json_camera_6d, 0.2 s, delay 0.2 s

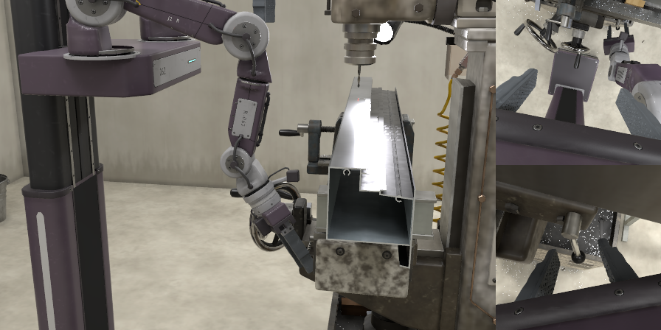R 122 207 1265, 55 83 11, 18 1 -98, 55. L 36 -318 1293, 0 96 27, -20 27 -94, 110. Camera 1326, -1 -96 -27
{"right": {"position": [0.122, 0.207, 1.265], "rotation": [0.817, -0.557, 0.149, 0.183, 0.006, -0.983], "gripper": 0.055}, "left": {"position": [0.036, -0.318, 1.293], "rotation": [0.979, 0.052, -0.198, -0.205, 0.270, -0.941], "gripper": 0.110}}

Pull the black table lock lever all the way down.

{"right": {"position": [0.106, 0.182, 1.266], "rotation": [0.814, -0.560, 0.152, 0.190, 0.010, -0.982], "gripper": 0.055}, "left": {"position": [0.036, -0.318, 1.293], "rotation": [0.979, 0.051, -0.198, -0.205, 0.269, -0.941], "gripper": 0.110}}
